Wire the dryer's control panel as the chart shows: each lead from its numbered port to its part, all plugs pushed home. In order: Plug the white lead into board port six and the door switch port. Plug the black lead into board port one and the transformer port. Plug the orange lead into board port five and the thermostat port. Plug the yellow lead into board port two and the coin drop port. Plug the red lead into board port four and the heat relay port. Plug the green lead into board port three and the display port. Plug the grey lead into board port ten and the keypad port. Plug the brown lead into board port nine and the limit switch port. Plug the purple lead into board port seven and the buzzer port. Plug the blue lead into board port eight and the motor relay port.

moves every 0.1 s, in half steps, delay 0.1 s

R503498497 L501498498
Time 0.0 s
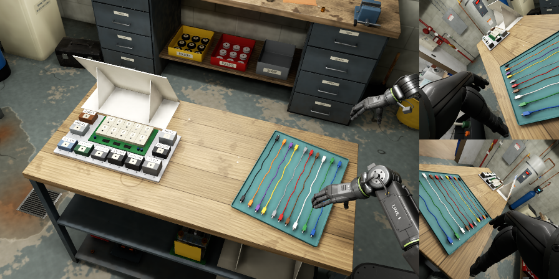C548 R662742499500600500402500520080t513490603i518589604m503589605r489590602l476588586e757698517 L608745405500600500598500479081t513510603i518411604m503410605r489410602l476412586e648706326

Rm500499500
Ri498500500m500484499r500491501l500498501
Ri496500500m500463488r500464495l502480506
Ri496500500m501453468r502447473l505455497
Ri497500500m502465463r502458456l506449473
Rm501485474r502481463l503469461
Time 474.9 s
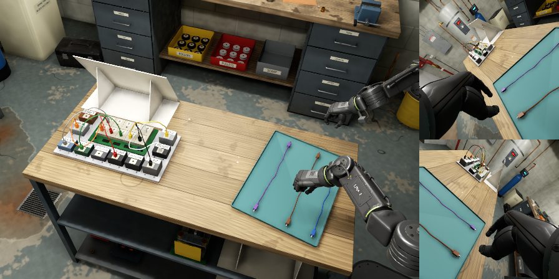C548 R631751498503600505412500547011t513523604i513556605m505537563r492534555l482533550e719688516 L589751421497600495588500453011t513478605i513444605m505463562r492466556l483467550e622683338

R498608496541500480500 L502604504458500523500
R497606495541500480500e424548448 L504602503460500522500e500548591
R497602495541500480500e425550441 L504600503461500524500e506550595
R497598495541500480500e425552434 L505598502461502524500e511554596
R501594493542500477500 L505596502460502522500
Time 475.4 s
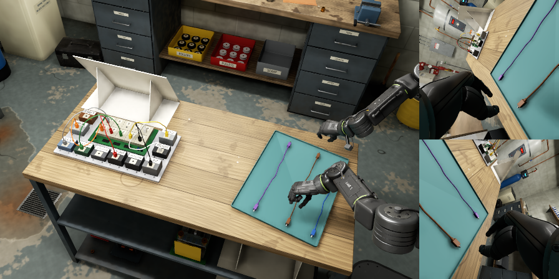C548 R630772498518593533412500548011t513522604i513556605m505537563r492534555l482533550e705697508 L588771420483593467588500453011t513478605i513444605m505463562r492466556l483467550e621692355

R501588493542500477500 L504588503458500523500
R501578493540500478500 L504580503460500522500
R500564491536500483500 L505566504464500522500
R500552491531500486500 L505552504471500518500
R501536493524500489500 L504538503478500514500
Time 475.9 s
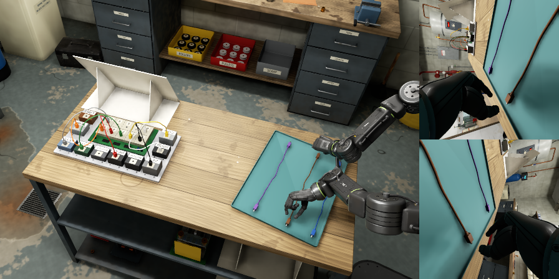C548 R630788498530577556412500548011t513522604i513556605m505537563r492534555l482533550e693708494 L588788420470577444588500453011t513478605i513444605m505463562r492466556l483467550e626704372

R502524495516500491500 L503524501486500508500
L504514500491502505500
hold
hold
L502498499
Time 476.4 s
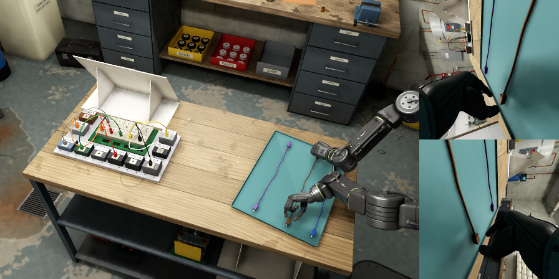C548 R630792498534571562412500548011t513522604i513556605m505537563r492534555l482533550e690713487 L588792420466571438588500452011t513478605i513444605m505463562r492466556l483467550e630710379

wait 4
L501498497
hold
hold
hold
R503500501 L502500499
R504504498 L501502497500498500500
R504506498 L501506497
R504510498 L501510497
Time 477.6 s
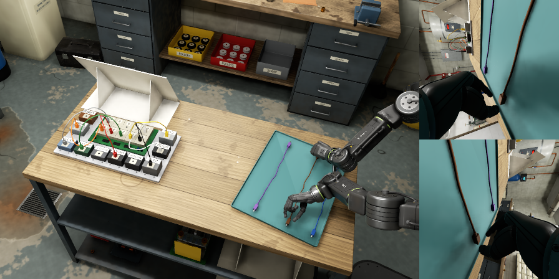C548 R630792498534571562412500548011t513522604i513556605m505537563r492534555l482533550e690714487 L588792420467571438588500453011t513478605i513444605m505463562r492466556l483467550e630710379

R503512501 L501514497
R503514501 L501514497
R502514499 L501514497
R502514499 L502514499
R502514499 L502514499
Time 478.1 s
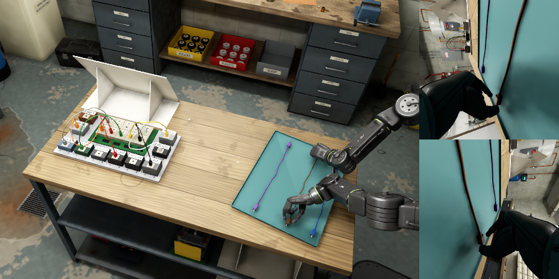C548 R630795498534571562412500548011t513522604i513556605m505537563r492534555l482533550e690715485 L587795420467571438588500453011t513478605i513444605m505463562r492466556l483467550e631712379

R502514499 L502512499
R504512498 L501510497
hold
hold
L502502499
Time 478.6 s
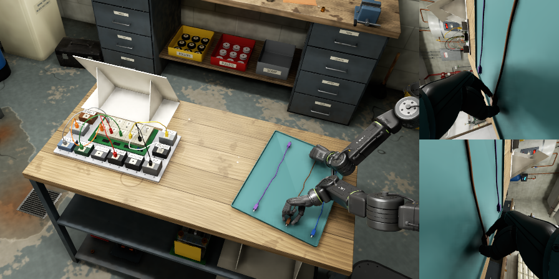C548 R630798498534570562412500548011t512523604i513556605m505537563r492534555l482533550e690717484 L587797420467571438588500453011t513478605i513444605m505463562r492466556l483467550e632714380

R502500499 L502500499
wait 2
Rt501503500i500498500 Lt500496500i500503500l499500500
Rt500504500i500496500 Lt500495500i500505500
Lt500495500
Rt501504500i501495500 Lt500495500i500505500
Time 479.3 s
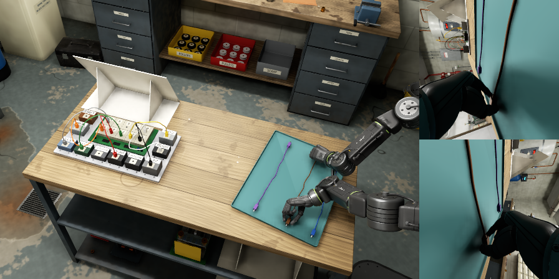C548 R630798498534570562412500548008t512525604i512555605m505536563r492534555l482533550e690718484 L587798420467571438588500453006t512474605i513447606m505463562r492466556l482467550e632715380

Rt501504500i501495500 Lt500495500i500505500
Ri501494500 Lt500495500i501506500
Rt500504500i501493500 Lt501496499i501505499
Ri501492499 Lt501491497i502510496m500500498r500500498l501500498
Rt500500499i501495499 Lt501489496i502512495m500500497
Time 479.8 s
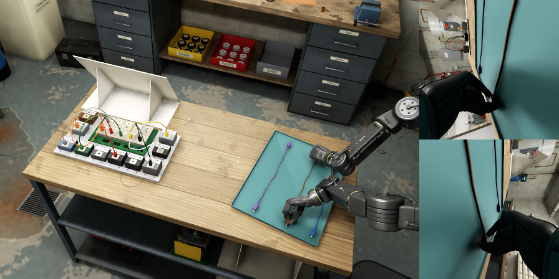C548 R630797498534570562412500548002t513529604i513552607m505536563r492534555l482533550e690718484 L587798420467571438588500453002t513471605i513450606m505463562r492466556l482467550e632715380

Rt501506498i502490497m500500499r500500499l500500499 Lt501494497i501507497r500500497
Rt502512496i503485494m500500497r500500497l500500498 Lm500500497l500500498
Rt502515495i503483493l501500498 Lr500500498
Rm500500497l501500498 Li501506498m500500497r500500498l500500498
Rm500500497r500500498l501500498
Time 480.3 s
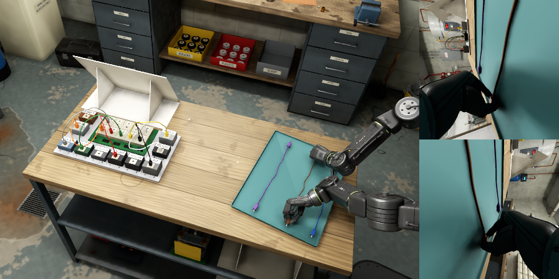C548 R630797498534570562412500548000t513530604i513549606m505537560r492534553l482533548e690718484 L587798420467571438588500453002t513471604i513451605m505463558r492466552l482467547e632715380

Rr500500498 Lm500500497r500500498l500499498
Rm500500497r500500498l500500498
R504496498496500502500 L503494501502500499500e497492504
R504488498493500504500m500500497r500500498l500500498e500484513 L503486501507500496500
R501474497486500508500 L504472503512500493500r500499499l500499499
R501460497481500511500t501512496i502487496m500500498r500501498l500501498 L504460503519500489500
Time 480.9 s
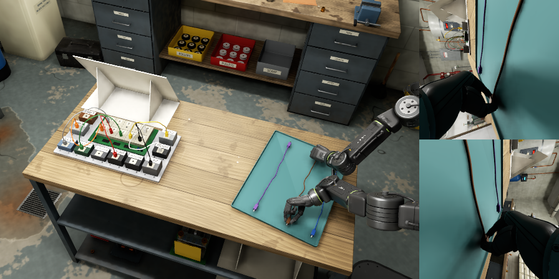C548 R630797498533572561412500548000t513530604i513549606m505537555r492534550l482533545e690717485 L588797420468572439588500453002t513471604i513451605m505463555r492466550l482466545e632714380

R498446492472500515500t501508497i502491497m500501498 L504448503528500485500
R497440490465500519500t500507498i501493498 L504442503533500482500
R494442489460498522500t501508498i502491497r499501499l500501500 L503444501539500479500t500492498i501508497r500499499
R493448488457498521500t501510497i501489496 L503450501540500478500t501490498i502509497m500500499
R493452488455498522500t502512496i502488496r500501499l500501499e542466552 L500454500542498477500t501489497i502511496m500500498l500500499e480464429
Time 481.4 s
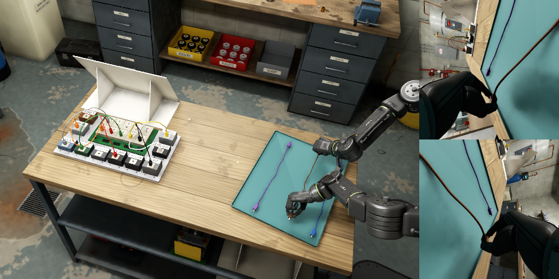C548 R629787495523587544412500547002t513529604i514549606m505538553r491535548l482534544e695709495 L588788421476586455588500453002t512471604i513451605m505463555r492465549l482465544e625705370

R492456489455498522500t502514495i502487495 L499458498542500477500t502487496i502512496r499499499e483470432
R492458489455498522500t502515495i503485495 L497460499542500477500t502486495i502513495
R493460488457498521500t502515494i502485494 L496464497540500478500i502514495
R492460486457498521500 L496464497540500478500t502488496i502512496r500500499
R491462487455498522500i502484494 L499466498542500477500t502487495i502513495
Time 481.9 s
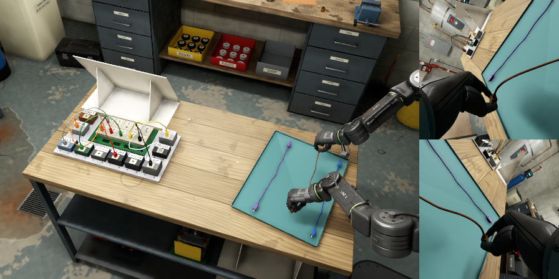C548 R626780492510598517411501546001t513530604i513549606m505538553r492536547l482535543e704703505 L588780422491598481588499453001t513470604i514451605m505463553r491464548l482465543e622699355

R491464487455498522500t502514495 L501466497542500477500t502488496i502512495
R489464488455498522500e538492525 L501466497543500479500t501490497i501511496m500499500
R490460485457496521500e535490522 L499464498543500479500t502488496i501512495
R489454483457496521500e531490520 L499460498543500479500t502487495i502513495e506488449
R485444481457494521500e527488517 L498452501542500477500t502486495i502514495
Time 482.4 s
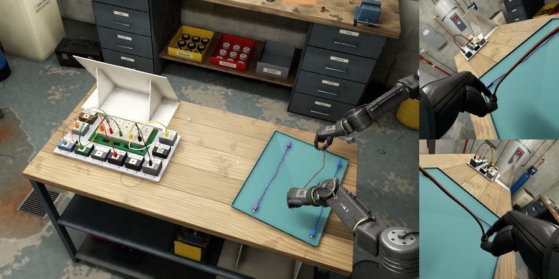C548 R624773489495599487410502544001t513530604i514549606m505538553r492536547l482535543e712702511 L588774423506599510588500453002t513471604i513451605m505462553r491464547l482465543e623698342

R481434478457492521500e521484514 L498440501540500478500t502488496i502512496
R477420474458490518500 L499424503540500478500t502490497i501510496
R475410470463488516500 L499410503537500480500t502488496i502512495
R473404467468486513500 L500402504533500482500t501490497i501511496
R474400464473484510500t503515495 L501396506529500486500t501488496i501512496
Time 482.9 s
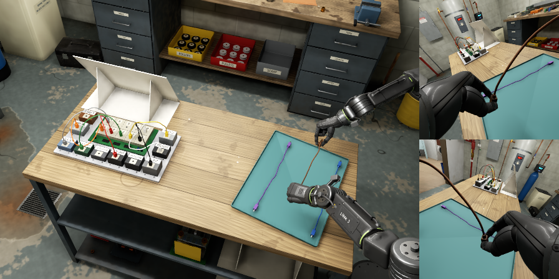C548 R619758483485590460407502538001t513530604i514549606m505538553r492536547l482535543e716698514 L588760424520591535588499453002t513471604i514451605m505462553r491464547l482465543e624693332

R476400465478482510500 L502394508523500488500t502486495i502513495
R478400464481482508500t503513496i501487495 L503394510519500489500t502488496i502512496
R478398464481482508500t502508497i500492497e484474495 L504394511518500490500t502489496i502510496
R480400463482484505500t501507498i500493498l500500501e485480494 L502394512518500490500t501494498i500506498e503466489
R476400465481484506500m500500501r500500501e476482490 L504396511518502490500m500501501r500500501e502468492
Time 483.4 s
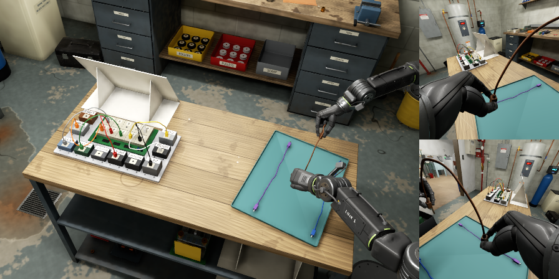C548 R614739476486583445404501526001t514530604i513550606m505538553r492536547l482535543e715692514 L588739427526583549588500453002t513470604i514451605m505462553r491464547l482465543e625686327

R476404468482484505500 L504400511518502490500l500500501e503472494
R478414471485484506500 L503412510516502491500
R483430473487488505500 L502426508512500493500
R489450481490492503500 L503446505509500495500
R495466487492494502500 L504462503507500496500
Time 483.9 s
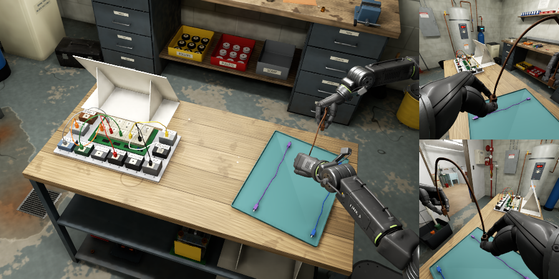C548 R609721470489576436401501517002t514530604i513550606m505538554r492536548l482535544e710689512 L588721429531576557588500452002t513471604i513450605m506463554r491464548l481465544e626681324

R499480494
hold
hold
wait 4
L505498502
Rt499507498m500499501r500500501l501499501
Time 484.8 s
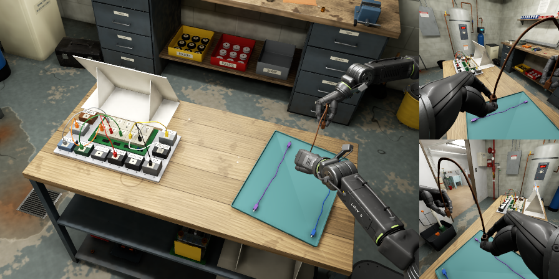C548 R608718468490574434401500515002t514530604i513550606m505538554r492536548l482535544e709689511 L588718429532574559588500452002t513471604i513450605m506463554r491464548l481465544e627680324

hold
hold
hold
hold
hold
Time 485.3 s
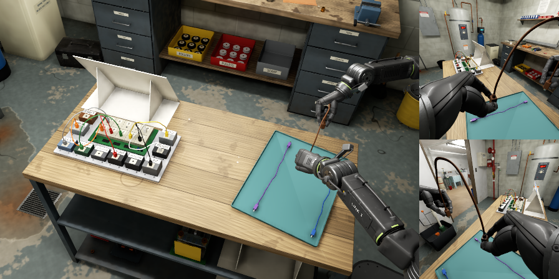C548 R608718468490574434401500515001t513530604i513550606m505537555r492536549l482534545e709689511 L588718429532574559588500452002t513471604i513450605m506463554r491464548l481465544e627680324

B499502499
B498509495
B496517489
B494526483
B492534479
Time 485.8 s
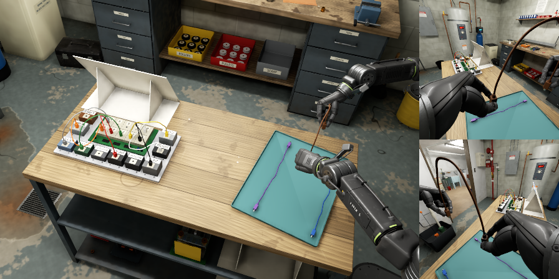C548 R609718467489574433401500517001t513530604i513550606m505537555r492536549l482534545e710689508 L588718429534574558587500450002t513471604i513450605m506463554r491464548l481465544e625680322

B490541475
B488547471
B488553467
B487557464
B486560462
